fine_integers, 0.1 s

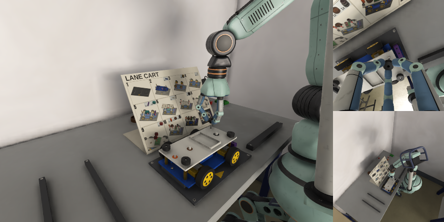R 215 213 118, 0 0 -100, -85 -53 0, 19, tips 0 -18 146, 15 9 146, -15 8 146. Base. Camera -94 687 360, 71 -60 -37, -64 -77 0
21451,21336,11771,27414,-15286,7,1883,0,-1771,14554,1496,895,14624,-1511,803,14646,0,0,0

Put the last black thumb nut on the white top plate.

21579,21152,11271,27993,-14198,8,443,0,-771,14154,296,-6,14024,-266,13,13939,-4,19,-1
